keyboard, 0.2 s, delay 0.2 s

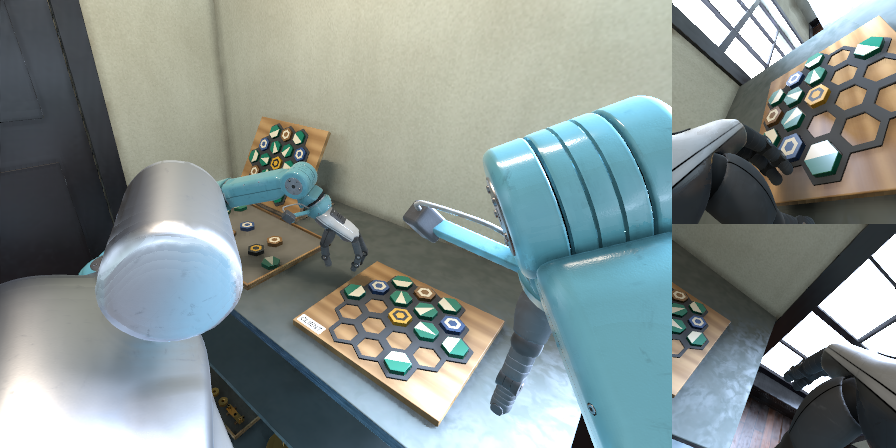R 190 254 222, 0 100 0, 83 0 56, 96, tips 15 -12 123, 21 106 124, 4 106 125. L 26 475 712, 0 100 0, -98 0 18, 46, tips 15 -16 124, 21 -77 125, 4 -77 125. Base. Camera 550, 1 46 89, 100 -3 0

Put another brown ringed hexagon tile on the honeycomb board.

L> a32 w32 e5
